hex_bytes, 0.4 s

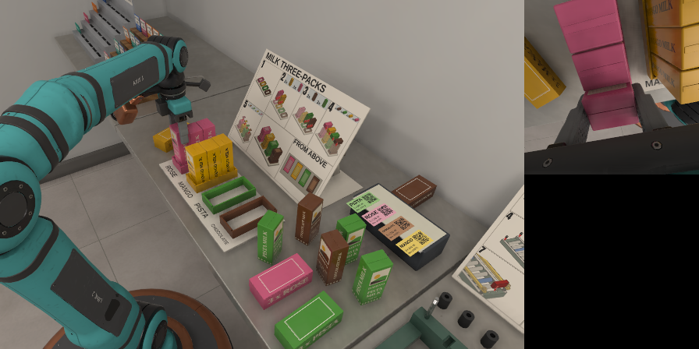R -224 574 854, 0 100 0, 56 0 -83, 48. Base. Camera 694, 0 64 77, 100 0 0

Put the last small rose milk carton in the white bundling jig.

80080387780080080099F800800800
